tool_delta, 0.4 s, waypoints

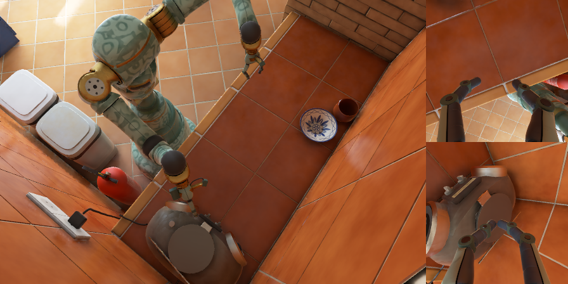R -64 874 96, 30 67 -68, 26 -74 -61, 0, tips 0 -6 98, 0 6 98. L 136 935 595, 16 94 -30, -88 0 -48, 37, tips 0 24 97, 0 -24 97. Camera 1093, -1 94 34, 100 1 0

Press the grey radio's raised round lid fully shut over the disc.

R510476430500500500582t500456498i500544499 L500500500t500501500i500499500
